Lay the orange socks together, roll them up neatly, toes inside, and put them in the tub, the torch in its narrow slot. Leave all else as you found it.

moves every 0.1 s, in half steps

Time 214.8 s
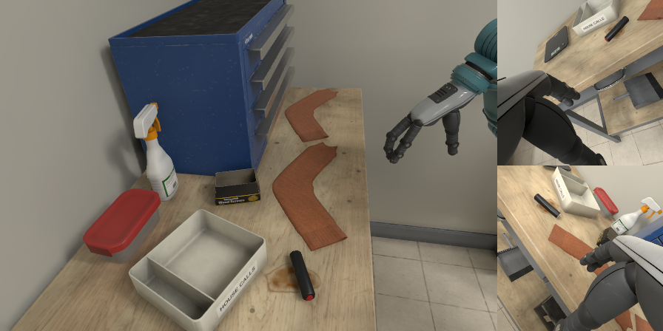C535 R578596386501600500400501495096t515488623i521606624m504606625e642601411 L589597298500600500600500506096t515512623i521394624m504394625e652604275

hold
R500494500 L500494500
R500480500e502480504 L500480500e505482509
R500464500e505460504 L500464500e510464515
R501450502e503448505 L501452502e509452518
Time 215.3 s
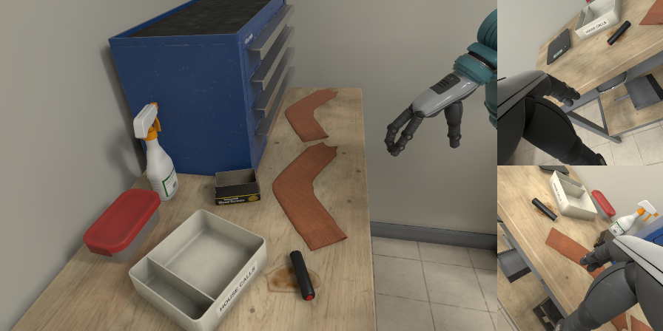C535 R578590386501600500400501495096t515488623i521606624m504606625e642597411 L589591298500600500600500506096t515512623i521394624m504394625e652600277

R503446501e496448505 L502446499e502452517
R499448498e497450504 L500448500e500452513
R499454498e500452504 L498452501e504454512
R500458500e505454504 L500458500e508456511
R500464500e509456504 L500464500e514458509
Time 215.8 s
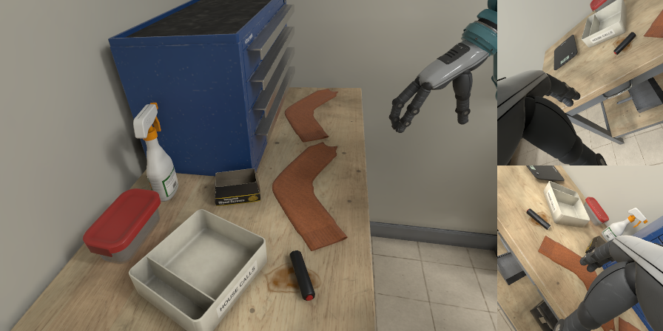C535 R578577386501600500400501495096t515488623i521606624m504606625e642584412 L589579298500600500600500506096t515512623i521394624m504394625e653588280

R500478500e514466506 L500478500e518466508
Le513484507
hold
R498500501
hold
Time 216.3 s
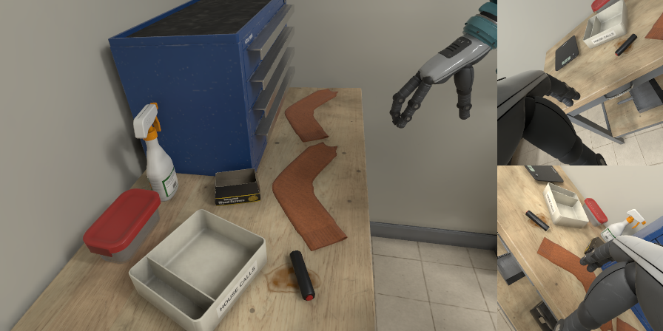C535 R578576386501600500400501495096t515488623i521606624m504606625e644580413 L589577298500600500600500506096t515512623i521394624m504394625e656584282

hold
hold
B502496498
B505488494
B509479489
B513469485
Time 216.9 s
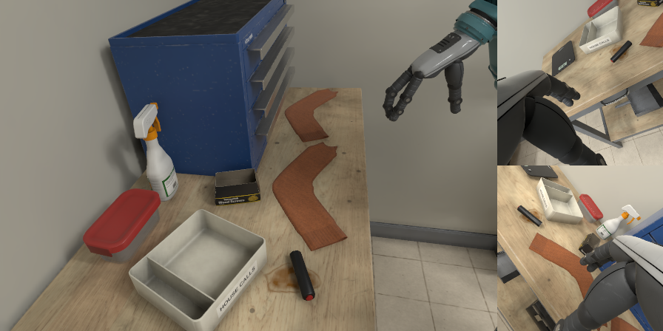C535 R576575395501600501400501497096t515488623i521606624m504606625e643580418 L585577306500600500600500504096t515512623i521394624m504394625e652584287

B516461481
B518454477
B521449474
B523444471
B524440469
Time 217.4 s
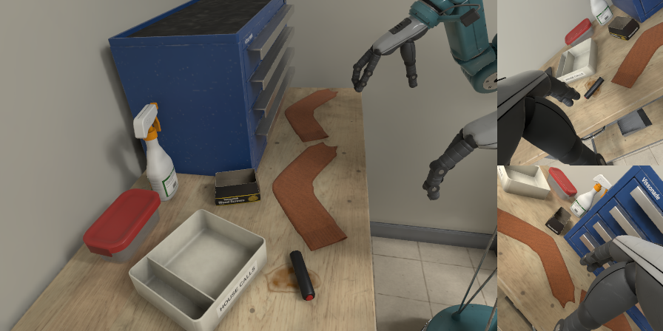C535 R570576432501600500400501507096t515488623i521606624m504606625e639580447 L571577343500600500600500494096t515512623i521394624m504394625e637584315

B524437469
B525437469
B525438469
L499500498 B524440469
B522444471
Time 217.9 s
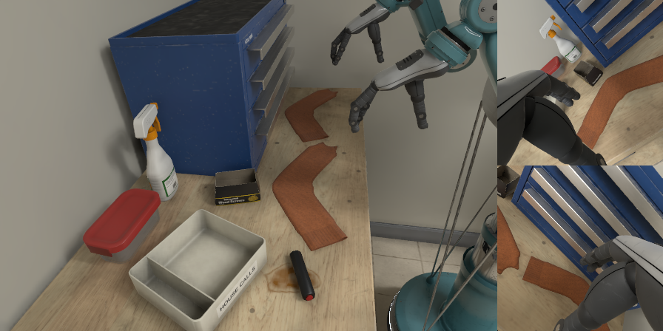C535 R568576478501600500402501518096t515488623i521606624m504606625e638580485 L558577390500600500598500483096t515512623i521394624m504394625e620584354

B520449474
B518454477
B516461480
B513469484
B509478489
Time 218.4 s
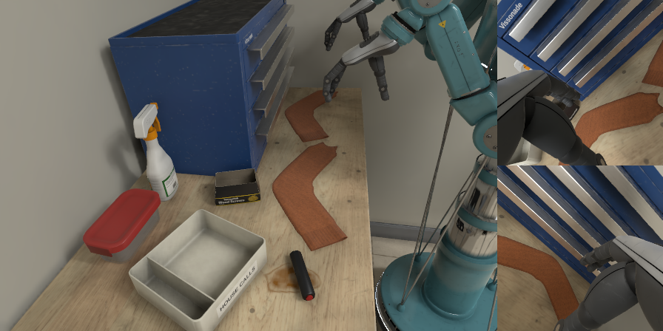C535 R570576509501600500403501526096t515488623i521606624m504606625e640580512 L553577421500600500597500475096t515512623i521394624m504394625e612584383

B505487494
hold
hold
hold
hold
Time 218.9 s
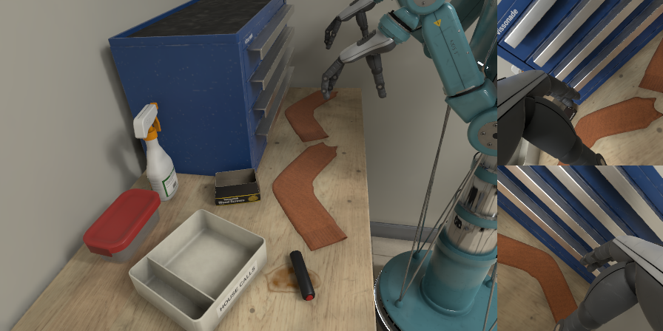C535 R570576510501600500404501526096t515488623i521606624m504606625e641580515 L553577423500600500597500475096t515512623i521394624m504394625e611584387

hold
R499514512500504500500t500503501i500497501m500496500 L496512518500498500500t500497501i500503501m500504500e496500493
R497528520500506500500t500509501i500491501m500491500 L492526532500496500500t500491501i500509501m500509500e490500485
R495538528500508500500t500511501i500489501m500488500 L487536543500494500500t500488501i500511501m500512500e482498480
R492542532500510500500t500511500i500488500m500488500 L486538550500492500500t500489500i500512500m500512500e476496481
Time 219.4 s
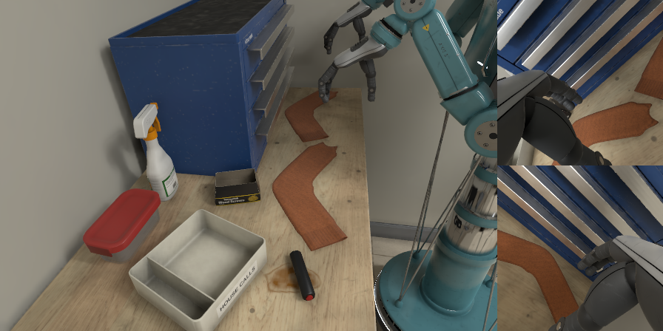C535 R569581515501600500405501531083t515498625i521595626m504596625e645581516 L551582430500600500597500478082t515502625i521405626m504404625e609583384

R492544536500510500500t500511500i500489500m500488500 L486542555500492500500t500489500i500511500m500512500e477494492
R493548538500512500500t500512500i500489500m500488500 L486546558501492502500t500488500i500511500m500512500e489496508
R493550538500512500500t500513500i500489500m500488500 L485548560503492501500t500486500i500511500m500512500e486494512
R494552540500512500500t500512500i500489500m500488500 L486548562502492499500t500488500i500511500m500512500e473488510
R492552540501512502500t500510500i500490500m500495500 L483548561500492500500t500495500i500506500m500503500e464482510
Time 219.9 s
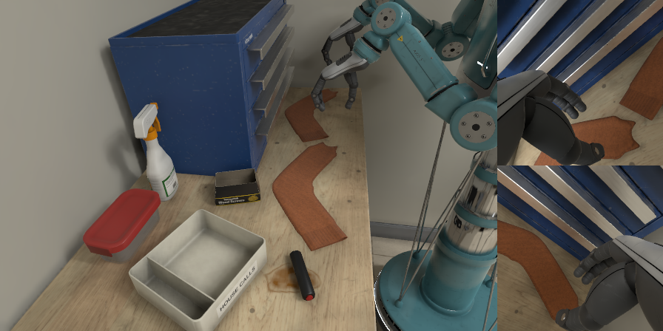C535 R568594525502600499409502541047t515516624i521578626m504577625e651582516 L547595446500600499599500485047t515484624i521422626m504423625e603581386

R491554539501512502500t500503500i500495500m500495500 L483548561501492502500t500493499i500505499m500503499e464478513
R491552539501512502500t500502500i500497500m500496500 L485548560503492501500t500501500i500502500m500502500e464476517
R493550538500512500500i500497500m500499500 L486546559502492499500t500497500i500503500m500505500e462474523
R492546536500512500500t500509498i500493498m500497499 L485544556502492499500t500492499i500506499m500503500e462472527
R493542533500510500500t500501500i500499500m500499500 L485540553503492501500t501478495i500515497m500506498e466470530
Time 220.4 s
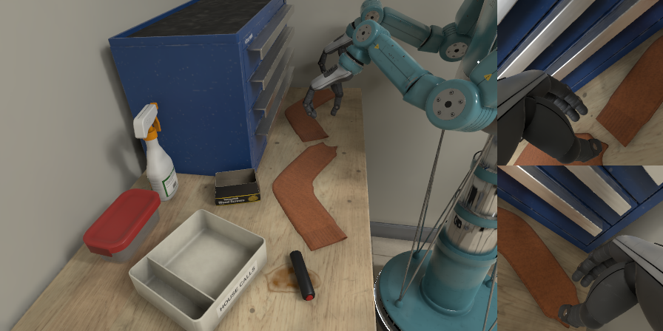C535 R566607535502600499413502550034t515522624i521569625m504573625e654583515 L543607461500600499600500493034t515477624i521429625m504426625e593575391

R493536529501510502500t500501500i500502500 L487536548503494501500t500499500i500501500m500501500e473472530
R494530523501508502500t500498501 L491530539500494500500t500506501i500495501e480476531
R496518514 L494518523e490486519
R498508505 Le496494505
R500500500
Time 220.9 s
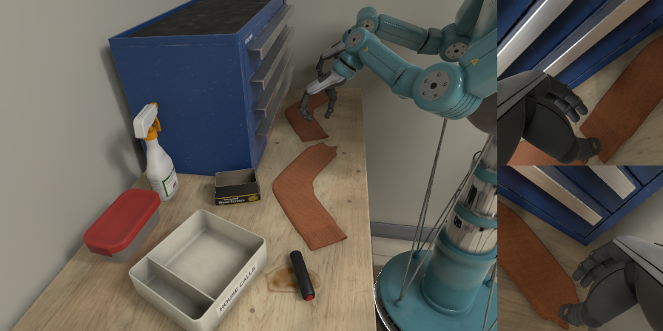C535 R565613539501600499416501554037t515521625i521573625m504573625e654583515 L542612468500600499600500496036t515479624i521427625m504427625e589570397

hold
hold
hold
R499508498 L500506500
R498516496 L500514500e495498496
R495522496 L500522500e493498495
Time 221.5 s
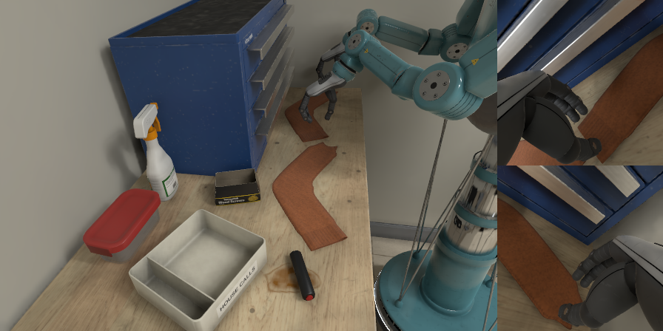C535 R564615538501600499416501554037t515521625i521573625m504573625e654583514 L542614468500600499600500496037t515479624i521427625m504427625e589570397

R494526497500502500500 L499524498501498502500e494498494
R494526497 L501526497e497498495
R495524496 L501524497e495496496
R495522496 L501522497e494496497
R496520497 L499518498502498499500e494498497
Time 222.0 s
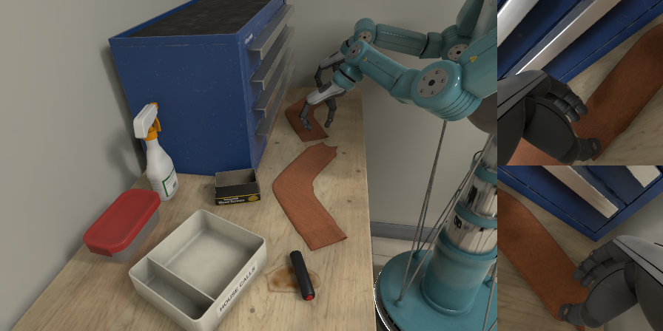C535 R563621538501600499416501554037t515521625i521573625m504573625e654584512 L542620467499600500600501497037t515479624i521427625m504427625e587569396

R497512499502500499500 L499512498
hold
R499500498500500500500
hold
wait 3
L500502500
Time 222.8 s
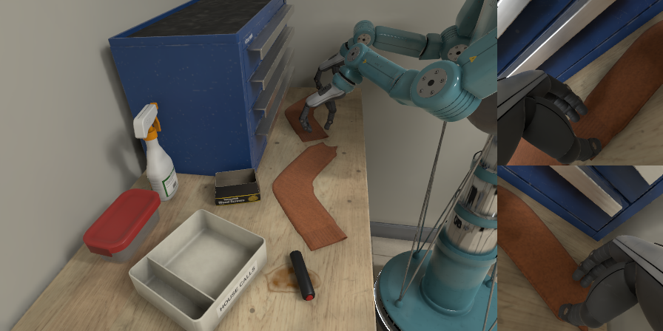C535 R563622537501600500416501554037t515521625i521573625m504573625e654584512 L542621467500600501600501498037t515479624i521427625m504427625e587569396

R500502500
R500504500 L500504500
R500506500 L500504500
L500504500
R500504500 L500504500
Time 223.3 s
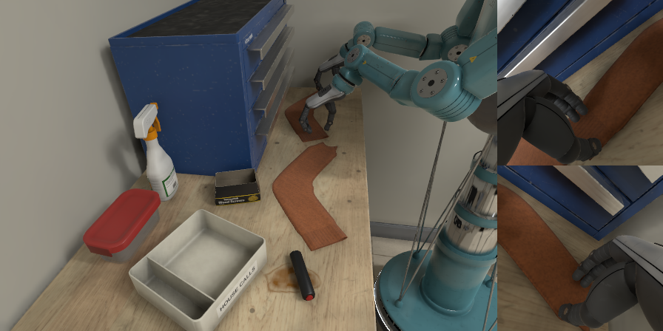C535 R563623537501600500416501554037t515521625i521573625m504573625e654584511 L541622467500600501600500498037t515479624i521427625m504427625e587569396

R500504500 L500504500
R500504500 L500504500
R500504500 L500504500
R500504500 L500504500
R500504500 L500504500
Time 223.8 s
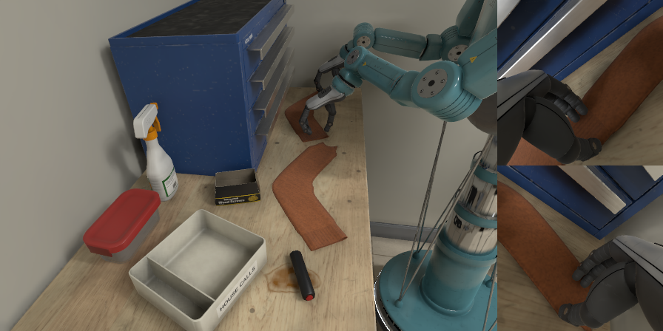C535 R563624537501600500416501554037t515521625i521573625m504573625e654584511 L541623467500600501600500498037t515479624i521427625m504427625e587569396

R500504500 L500504500
hold
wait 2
R501502502 L500502500
hold
R500504500 L500504500
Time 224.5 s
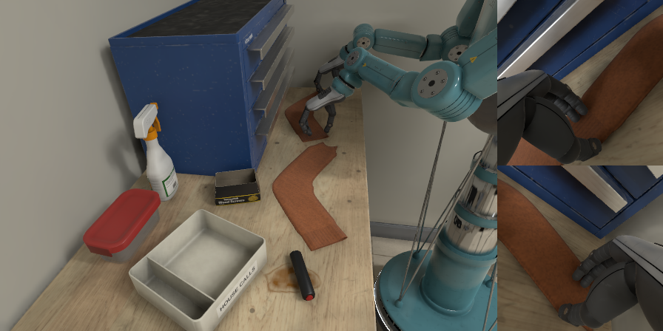C535 R563625537501600500416501554037t515521625i521573625m504573625e654584511 L541624467500600501600501498037t515479624i521427625m504427625e587569396

R500504500 L500504500
R500504500 L500504500
R500504500 L500504500
R500504500 L500504500
R502506499 L500504500
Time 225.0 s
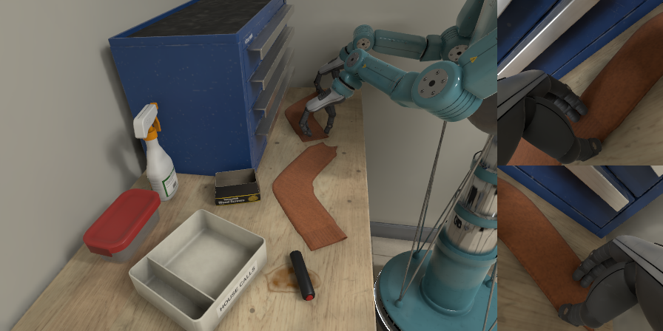C535 R563625538501600500416501554037t515521625i521573625m504573625e654584511 L541625467499600501600501498037t515479624i521427625m504427625e588569396

L500504500
Rm500501500 L500506500
R500504500
hold
Rt500499500 Lm500499501
hold
Ri500501501
Rm500501501 Li500499501m500498501
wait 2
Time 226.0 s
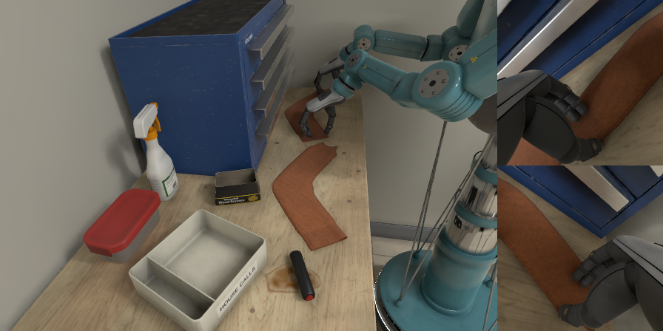C535 R563625537501600500416501554038t515520625i521573626m504573625e654584511 L541625467499600501600501498037t515479624i521427626m504427625e588569396

R500506500
Rt500503500i500496500m500497500 Lt500498500i500504500m500502500
Rt500505500i500493500m500495500 Lt500496501i500506500m500505500
R500504500t500505500m500495500 Li500507500m500505500
Rt500505500i500492499m500495500 Lt500496500i500507499m500505500
Rt500505500i500492499m500495500 L502504499t500494500i500507500m500505500
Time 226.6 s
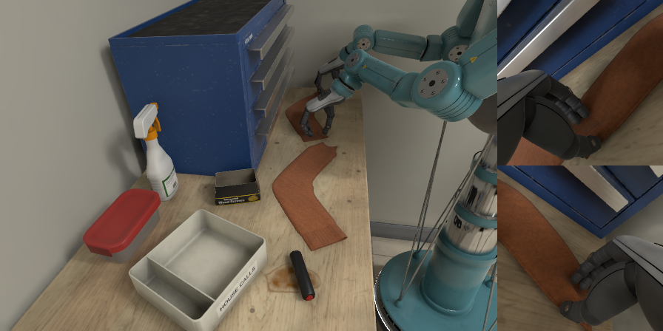C535 R562625538501600500416501554026t515526625i521566626m504568625e654584511 L541625467499600501600501498027t516475625i521433626m504432625e588569396

Rt500505500m500495500 Lt500494500i500506500m500505500
Rt500505500i500495500m500495500 Li500506500m500505500
Rt500505500i500496500m500495500 Lt500495500i500507500m500505500
R502504499t500505500i500495500m500495500 Lt499494500i500507500m500505500
Rt500505500i500495500m500495500 Li500507499m500505500
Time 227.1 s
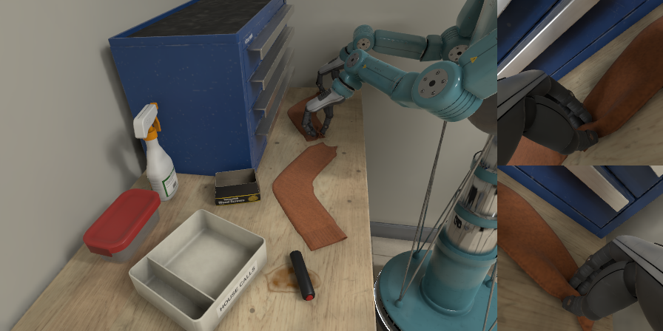C535 R563625537501600500416501554011t515533625i521558625m504560625e654584511 L541625467499600501600501498011t515467625i521442626m504440625e588569396

Rt500505500i500495500m500495500 Lt500494499i500508499m500505500
Rt500505500i500495500m500495500 Lt500494499i500507499m500505500
R500506500t500506500i500494500m500495500 Lm500505500
Rt500506500i500494499m500495500 Lt500495500i500505499m500505500
Rt500508499i500494498m500495500 Lt500499500m500505500
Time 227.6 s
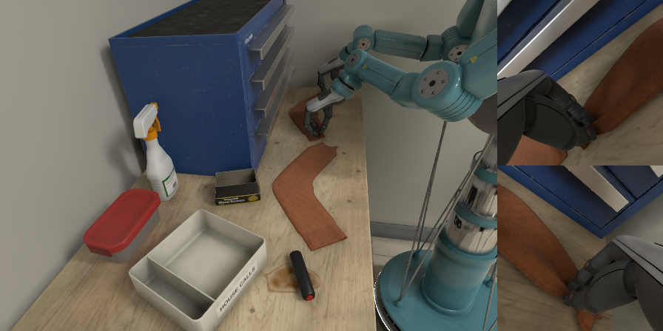C535 R562625538501600500416501554000t515537626i521552626m504552625e654584511 L541625467499600501600501498001t515464625i521449626m504447626e588569396

R502506499t500504499i500498499m500495500 Lm500505500
Rt500507498i500496499m500499499 Lt500495498i500503499m500501499
Rt501513496i499492497m500497498 Lt501488497i499506498m500501499
Rt501519493i498488495m500496497 Lt501482495i499509497m500503498
Rt502521492i498487495m500495497 Lt502479493i498512495m500505497
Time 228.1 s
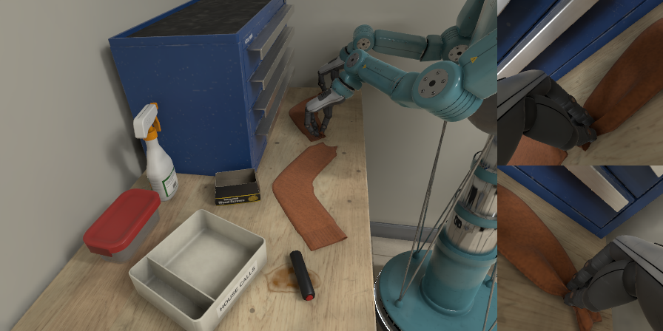C535 R563625537501600500416501554000t515538626i521552626m504551625e654584511 L541625467499600501600501498000t515464625i522450626m504449625e588569396

hold
Lt502479493
hold
R501504502 L499502498m501505498
R501492502501500502500 L500490500499500503500e489492497
R499478503502500504500 L498476501498500505500i499514495e479486495
